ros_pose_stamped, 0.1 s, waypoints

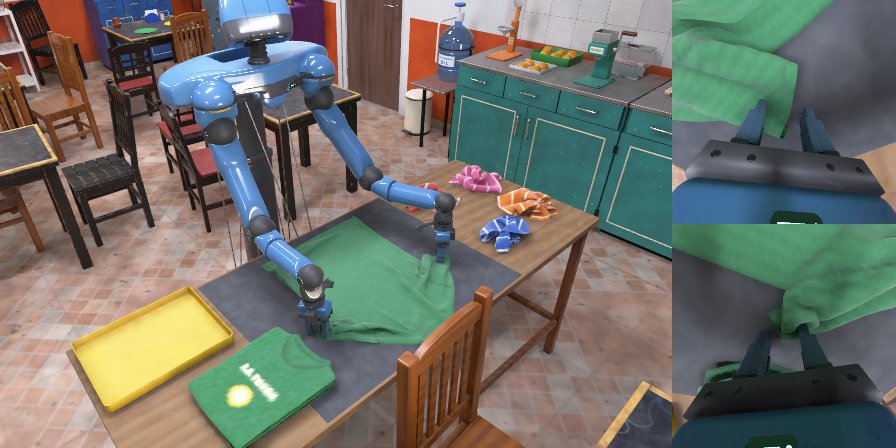R 644 -272 815, 5 2 -100, 86 50 5, 42. L 643 310 814, 3 -4 -100, -68 73 -5, 48. Base. Camera 1566 -929 1981, -65 52 -56, 65 76 -3
right_pose: {position: {x: 0.6439, y: -0.2721, z: 0.8152}, orientation: {x: 0.499, y: 0.866, z: 0.022, w: 0.014}}
right_gripper: {position: 0.0416}
left_pose: {position: {x: 0.6433, y: 0.3100, z: 0.8139}, orientation: {x: -0.367, y: 0.930, z: -0.025, w: 0.009}}
left_gripper: {position: 0.0484}
base: {forward: 0.0000, left: 0.0000, turn_left: 0.000}

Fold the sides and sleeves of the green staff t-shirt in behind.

right_pose: {position: {x: 0.6429, y: -0.2716, z: 0.8092}, orientation: {x: 0.500, y: 0.866, z: 0.021, w: 0.012}}
right_gripper: {position: 0.0419}
left_pose: {position: {x: 0.6421, y: 0.3096, z: 0.8086}, orientation: {x: -0.366, y: 0.930, z: -0.026, w: 0.010}}
base: {forward: 0.0006, left: 0.0000, turn_left: 0.000}
